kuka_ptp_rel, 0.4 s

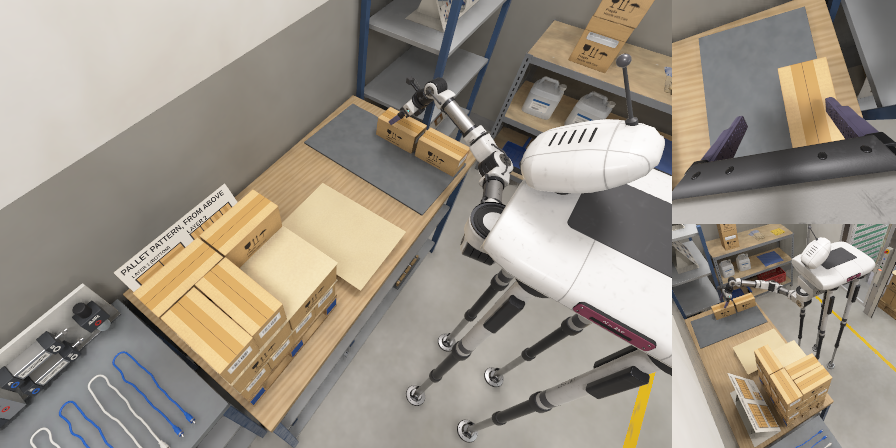R joints 79 80 -66 70 -102 75 -12, 787 -472 1041, 56 -3 -83, -4 -100 0, 110. Torso joints 687. Base. Camera 239 700 2081, 34 -45 -83, -80 -60 0

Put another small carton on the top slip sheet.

PTP_REL {A1 -2.15, A2 0.29, A3 0.49, A4 -9.37, A5 1.44, A6 -1.55, A7 -7.46}
